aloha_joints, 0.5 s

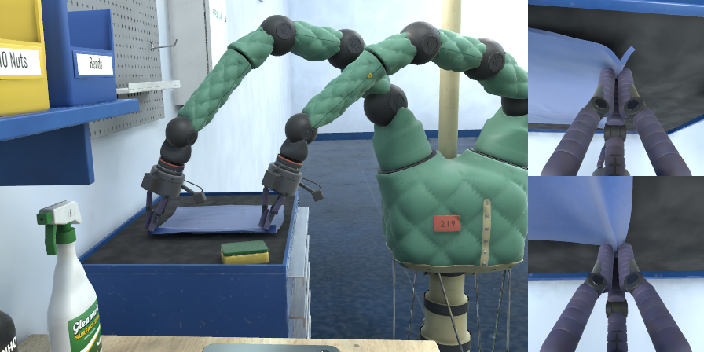R joints 63 17 31 70 -39 27 24, 280 -783 35, 1 -38 -93, 85 50 -19, 6. L joints -66 73 11 64 -1 30 8, 271 -499 34, 2 -37 -93, 85 49 -18, 4. Torso joints 347. Camera 1480 -367 388, -98 -11 -19, -10 99 -4
[-1.159, 1.268, 0.192, 1.116, -0.009, 0.523, 0.148, 0.04, 1.103, 0.303, 0.546, 1.217, -0.681, 0.480, 0.418, 0.06, 0.347]

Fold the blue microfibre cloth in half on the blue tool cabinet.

[-1.053, 1.349, 0.105, 0.951, -0.002, 0.693, 0.036, 0.00, 0.976, 0.407, 0.461, 1.081, -0.652, 0.644, 0.448, 0.07, 0.347]
